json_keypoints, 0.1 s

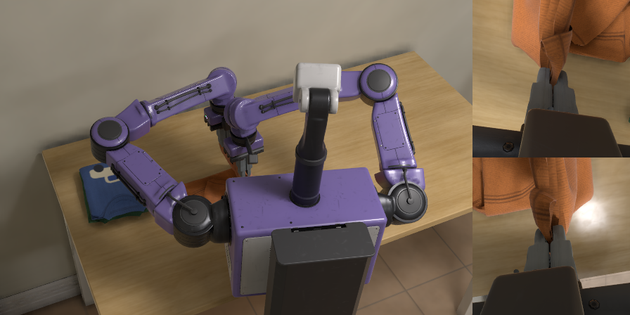R 334 86 162, 1 -6 -100, 30 -95 6, 6. L 460 125 163, 2 -5 -100, -30 95 -6, 5. Base. Camera -916 321 1466, 70 -12 -70, -14 -99 3
{"right": {"points": [332.4, 93.2, 282.1, 330.0, 98.7, 161.6, 337.7, 74.1, 163.0]}, "left": {"points": [458.3, 131.2, 282.6, 456.5, 136.8, 162.1, 464.3, 112.6, 163.5]}, "base": [0.0, 0.0, 0.000]}

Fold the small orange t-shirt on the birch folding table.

{"right": {"points": [319.5, 128.0, 261.1, 318.4, 130.5, 140.4, 326.8, 104.6, 142.8]}, "left": {"points": [445.6, 166.9, 261.5, 444.8, 169.1, 140.8, 452.9, 143.6, 143.3]}}
